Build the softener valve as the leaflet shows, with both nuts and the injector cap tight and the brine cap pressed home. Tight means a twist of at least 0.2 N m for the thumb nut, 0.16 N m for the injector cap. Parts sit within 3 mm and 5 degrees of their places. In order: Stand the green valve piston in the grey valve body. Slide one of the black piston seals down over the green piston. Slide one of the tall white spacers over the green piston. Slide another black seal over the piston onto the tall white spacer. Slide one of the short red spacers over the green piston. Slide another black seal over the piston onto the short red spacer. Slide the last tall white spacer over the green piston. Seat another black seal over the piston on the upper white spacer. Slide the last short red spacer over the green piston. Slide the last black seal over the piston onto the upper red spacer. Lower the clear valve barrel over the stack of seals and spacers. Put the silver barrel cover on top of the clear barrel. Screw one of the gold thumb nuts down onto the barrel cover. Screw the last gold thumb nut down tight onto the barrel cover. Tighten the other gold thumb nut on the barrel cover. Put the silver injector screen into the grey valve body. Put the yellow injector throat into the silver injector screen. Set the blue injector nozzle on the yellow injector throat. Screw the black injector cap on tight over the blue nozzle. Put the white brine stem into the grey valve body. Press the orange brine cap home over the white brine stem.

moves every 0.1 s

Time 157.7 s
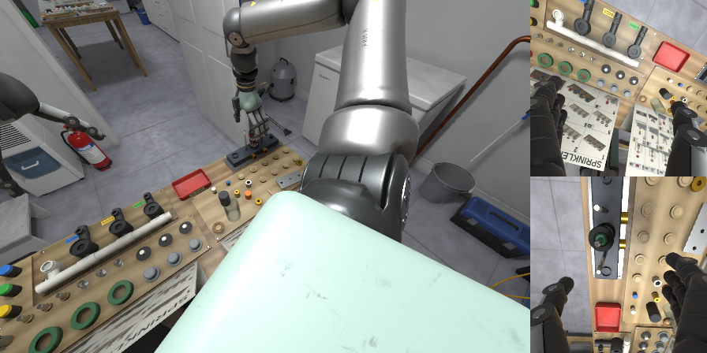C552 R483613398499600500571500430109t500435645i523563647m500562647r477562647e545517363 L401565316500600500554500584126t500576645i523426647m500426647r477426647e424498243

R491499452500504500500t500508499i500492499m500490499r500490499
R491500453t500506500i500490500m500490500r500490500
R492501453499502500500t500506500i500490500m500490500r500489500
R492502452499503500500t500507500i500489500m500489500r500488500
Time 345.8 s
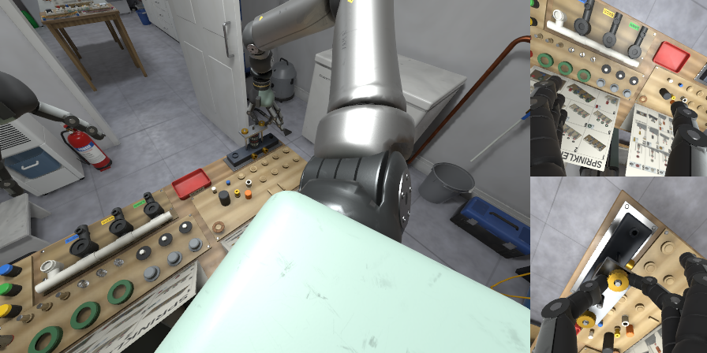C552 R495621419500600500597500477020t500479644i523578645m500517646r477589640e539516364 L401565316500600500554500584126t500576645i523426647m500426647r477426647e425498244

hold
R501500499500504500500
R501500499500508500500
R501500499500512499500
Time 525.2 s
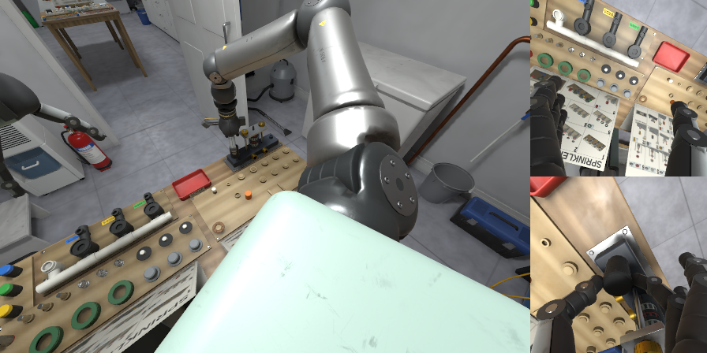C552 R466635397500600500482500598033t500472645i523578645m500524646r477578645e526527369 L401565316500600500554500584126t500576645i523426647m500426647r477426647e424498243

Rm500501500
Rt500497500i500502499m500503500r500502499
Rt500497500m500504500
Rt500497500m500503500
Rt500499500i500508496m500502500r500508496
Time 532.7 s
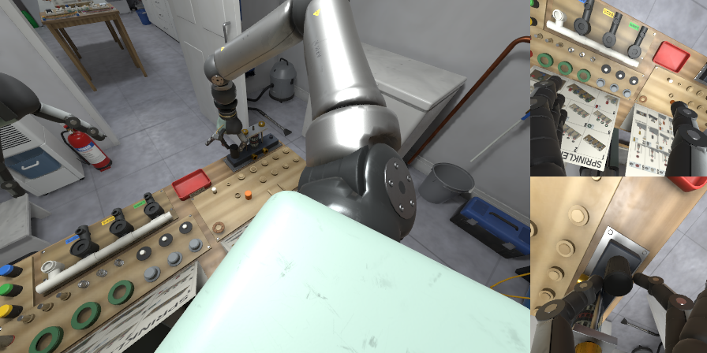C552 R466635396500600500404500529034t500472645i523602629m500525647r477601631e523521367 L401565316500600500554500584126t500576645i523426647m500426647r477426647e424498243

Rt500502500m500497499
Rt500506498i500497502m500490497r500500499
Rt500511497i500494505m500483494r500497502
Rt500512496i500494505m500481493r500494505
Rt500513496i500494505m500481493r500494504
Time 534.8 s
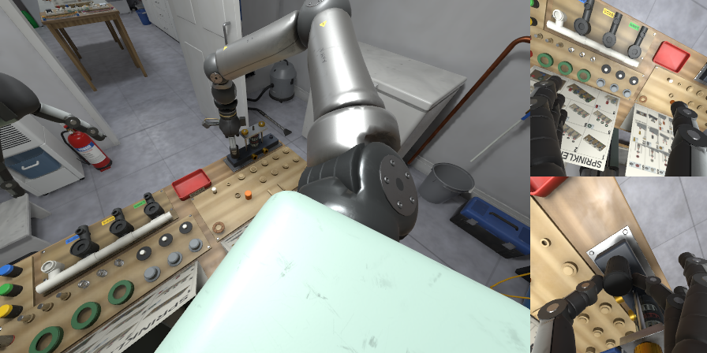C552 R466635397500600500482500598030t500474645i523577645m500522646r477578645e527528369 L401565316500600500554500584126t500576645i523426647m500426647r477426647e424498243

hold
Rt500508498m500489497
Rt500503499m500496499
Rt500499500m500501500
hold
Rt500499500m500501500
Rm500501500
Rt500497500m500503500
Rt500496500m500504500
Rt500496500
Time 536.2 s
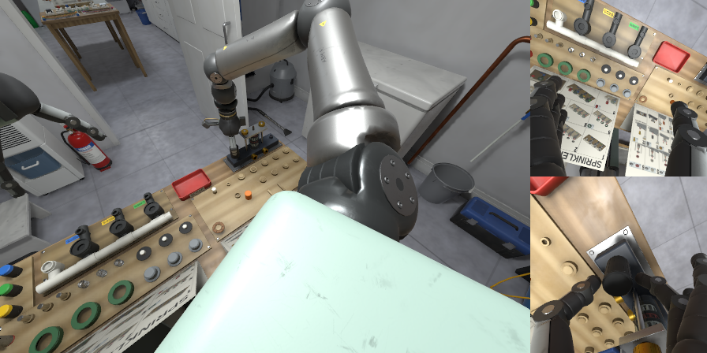C552 R466635397500600500480500598042t500469645i523588640m500528647r477588640e527527369 L401565316500600500554500584126t500576645i523426647m500426647r477426647e424498243

R500498498501475500500i500510492r500510493
R500498499500467500500i500505496r500508494
R500498499500464500500e495497499
R501499499500464500500i500504496r500503497
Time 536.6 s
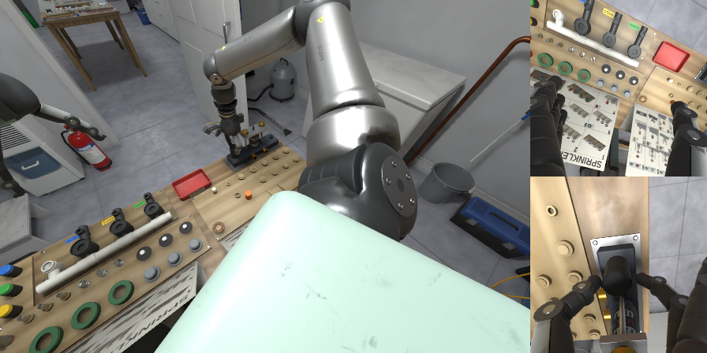C552 R466635397500600500442500582041t500469645i523598633m500528647r477601631e525525369 L401565316500600500554500584126t500576645i523426647m500426647r477426647e424498243

R501499499500464500500i500504496
R500498498500465500500
R501498498500472500500
R501499499500480500500
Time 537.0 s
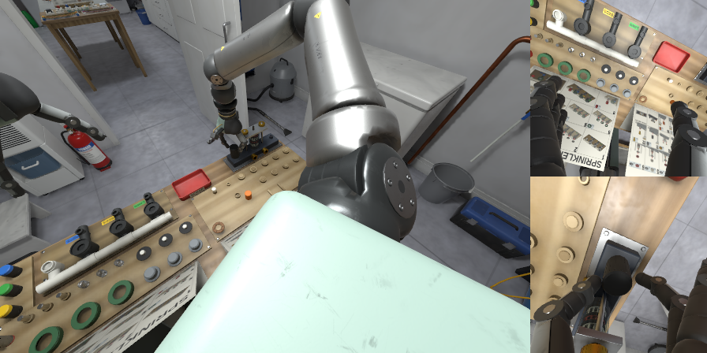C552 R466635397500600500407500538041t500469645i523599633m500529647r477602629e524523368 L401565316500600500554500584126t500576645i523426647m500426647r477426647e424498243

R501499499500490500500
R500499498500497500500
R500499498
hold
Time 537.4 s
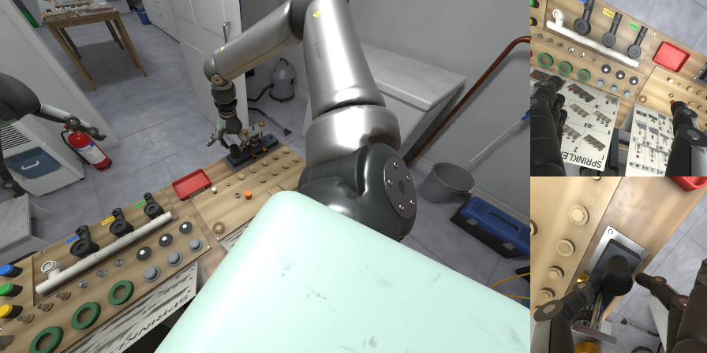C552 R466635397500600500404500528041t500469645i523599633m500529647r477602629e523522367 L401565316500600500554500584126t500576645i523426647m500426647r477426647e424498243

Rt500502500m500498500
Rt500505500m500494500
Rt500505500
Rt500505500m500495500
Rt500502499m500498499
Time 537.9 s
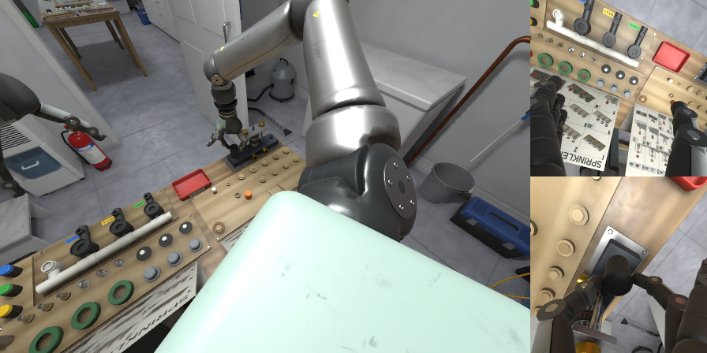C552 R466635397500600500404500529034t500472645i523599633m500524647r477602629e523522367 L401565316500600500554500584126t500576645i523426647m500426647r477426647e424498243

Rt500506498i500502498m500491497r500497503
Rt500511496i500499501m500484494r500495504
Rt500513496i500496503m500481493r500494505
Rt500513496i500494504r500494505
Ri500494504m500482494r500494505
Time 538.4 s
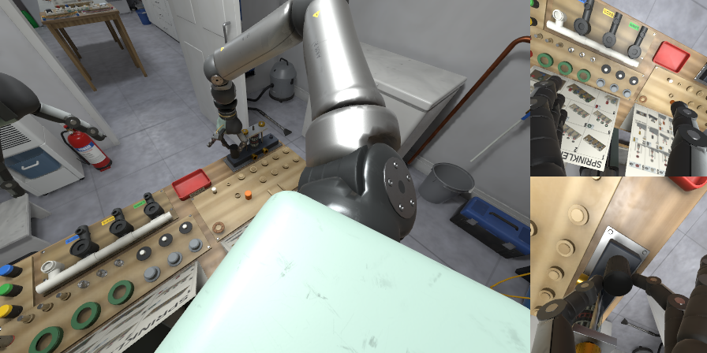C552 R466635397500600500404500529030t500474644i523595636m500522646r477597634e523522367 L401565316500600500554500584126t500576645i523426647m500426647r477426647e424498243

R500498498501501500500i500493504r500493505
R500498498501506500500i500493504r500493505
R500498498500512500500i500493504r500493504
R500498498500520500500i500493504r500493504
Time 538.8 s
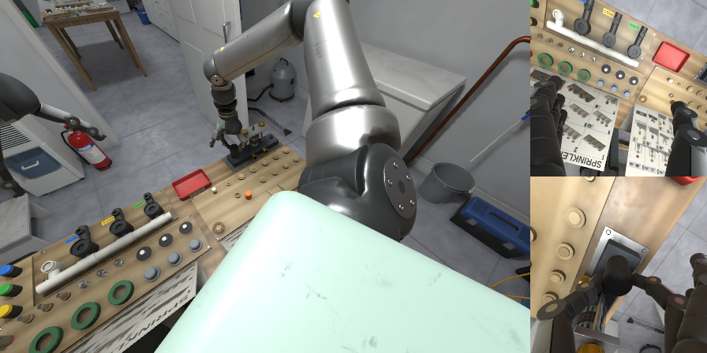C552 R466635396500600500407500538030t500474644i523587641m500522646r477589639e524523368 L401565316500600500554500584126t500576645i523426647m500426647r477426647e424498243

R500498498500526500500i500493504r500493504
R500498498500528501500i500493503r500493504
R500498498500529501500
R500498498500529500500
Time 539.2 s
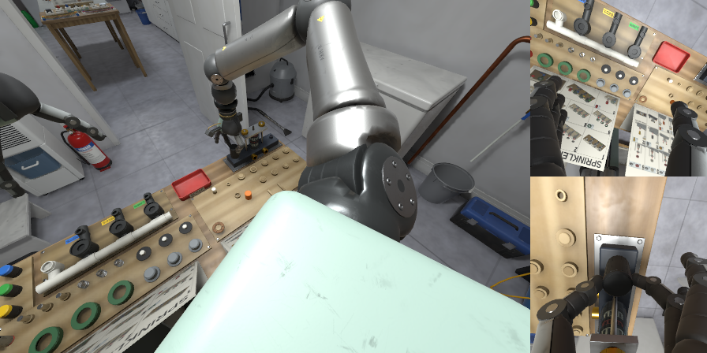C552 R466635396499600500430500572030t500474644i523579644m500522646r477582644e526525368 L401565316500600500554500584126t500576645i523426647m500426647r477426647e424498243

R500498499500529500500
R500498499500529500500
R500498498500528500500
R500498498500522500500
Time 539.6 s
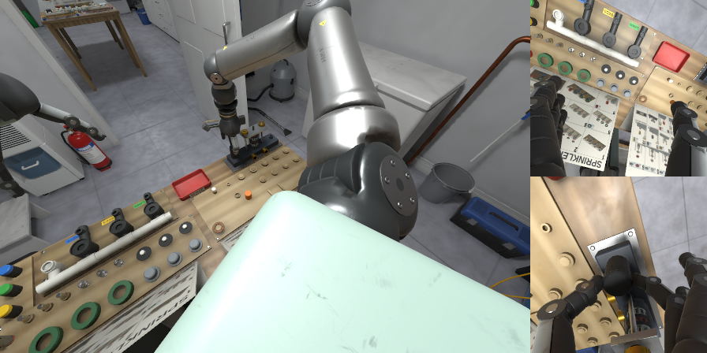C552 R466635397500600500463500593030t500474644i523578645m500522646r477580644e527527369 L401565316500600500554500584126t500576645i523426647m500426647r477426647e424498243

R500498498500516500500
R500498498500509500500
hold
hold
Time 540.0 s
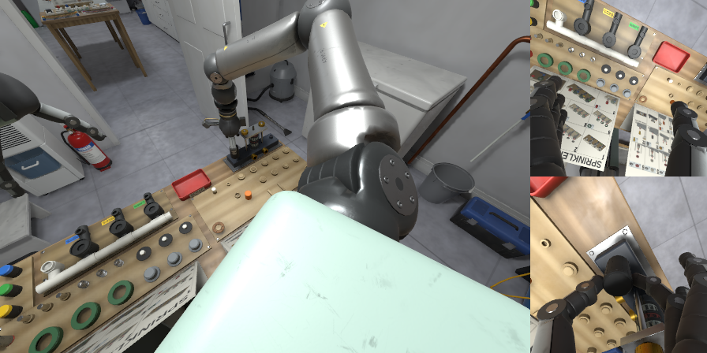C552 R466635397500600500483500598030t500474644i523578645m500522646r477580644e527528369 L401565316500600500554500584126t500576645i523426647m500426647r477426647e424498243

Rt500510498m500486496r500499500
Rt500503499m500495499
Rt500499500m500501500r500501500
Rr500501500
Rt500499500
Rt500499500m500500499
Rt500497500i500502499m500503500r500501499
Rt500496500
Rt500497500m500503500
Rt500499500i500510495m500503500r500510494
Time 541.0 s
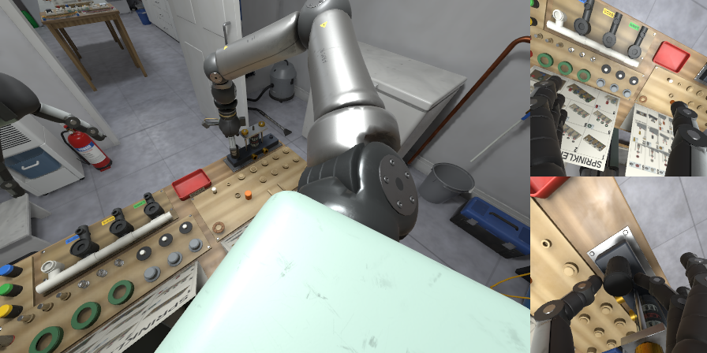C552 R466635397500600500482500598039t500470645i523579644m500527646r477581644e527528369 L401565316500600500554500584126t500576645i523426647m500426647r477426647e424498243

R500498499501499500500i500516491r500514492
R500498499501492500500r500513491
R501499498500484500500i500514490r500513491
R501499498500475500500i500509493r500506495
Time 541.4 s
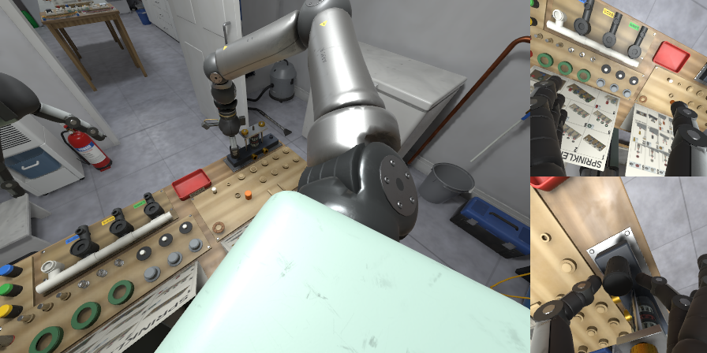C552 R466635397500600500474500597041t500470645i523593636m500529646r477595636e527527369 L401565316500600500554500584126t500576645i523426647m500426647r477426647e424498243

R501499498500468500500i500507494r500508493
R500499498500464500500i500504497
R500499499500464500500i500503498r500504496
R501499499500464500500r500504496
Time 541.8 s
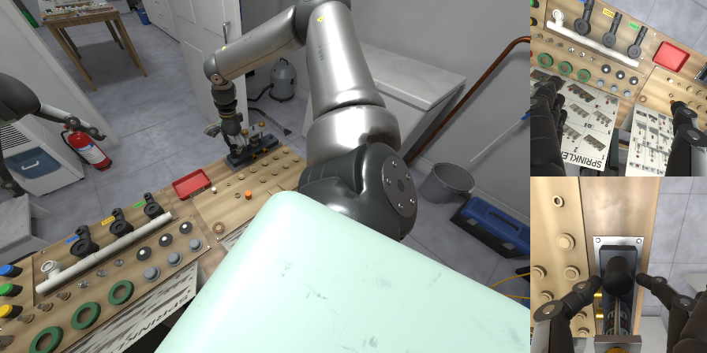C552 R466635396500600500427500568041t500470645i523602629m500529646r477599632e525524368 L401565316500600500554500584126t500576645i523426647m500426647r477426647e424498243

R501498498500466500500
R501498498500472500500r500502498
R501498498501480500500
R501499498501490500500
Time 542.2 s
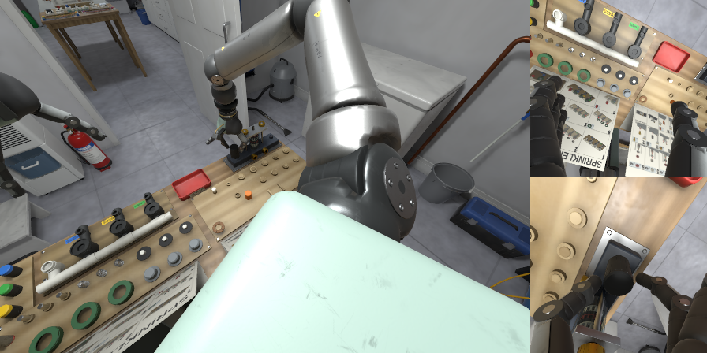C552 R466635396500600500406500534041t500470645i523603629m500529646r477598633e524522367 L401565316500600500554500584126t500576645i523426647m500426647r477426647e424498243

R501499499500496500500r500502498
hold
hold
Rt500501500m500499500r500506495
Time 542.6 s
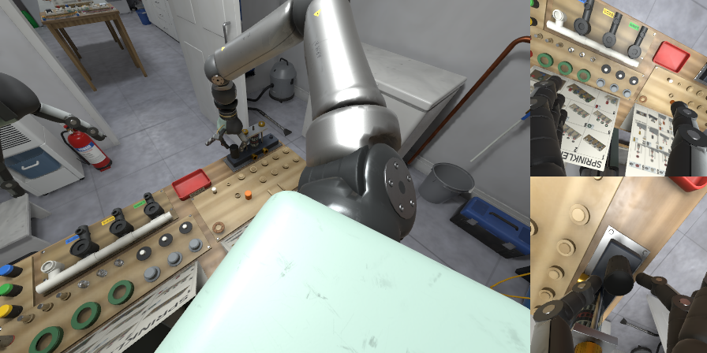C552 R466635396500600500404500528041t500470645i523603629m500529646r477596635e524522367 L401565316500600500554500584126t500576645i523426647m500426647r477426647e424498243

Rt500505500m500495500
Rt500508500m500492500
R499499499t500505500m500496500
Rt500505500m500496500
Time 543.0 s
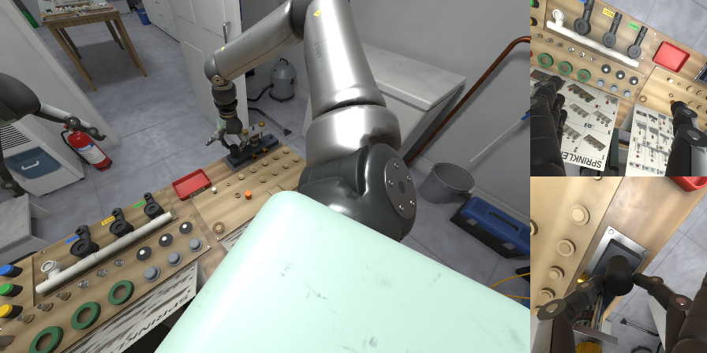C552 R466635396500600500404500528033t500474645i523603629m500524647r477602630e523522367 L401565316500600500554500584126t500576645i523426647m500426647r477426647e424498243

Rt500507498i500499501m500489497r500499500
Rt500516494i500496504m500476491r500496503
Rt500524490i500492506m500467484r500494505
Ri500492506m500468485r500494505
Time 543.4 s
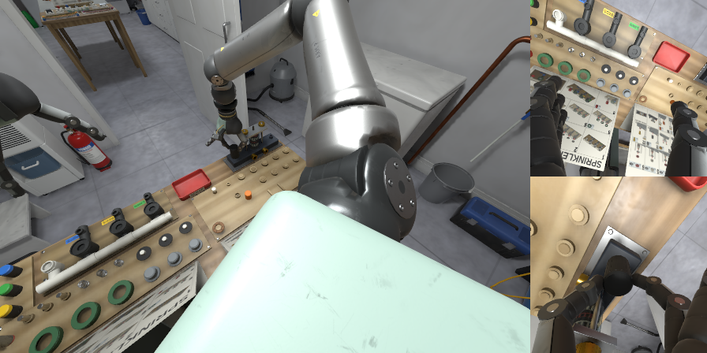C552 R466635397500600500404500528029t500475645i523599632m500522646r477599632e523522367 L401565316500600500554500584126t500576645i523426647m500426647r477426647e424498243

Rt500524491i500494505m500467485r500494505
R500498499500501500500i500493505r500494505
R500498499500504500500i500493504r500493505
R500498499500507500500i500493504r500493504
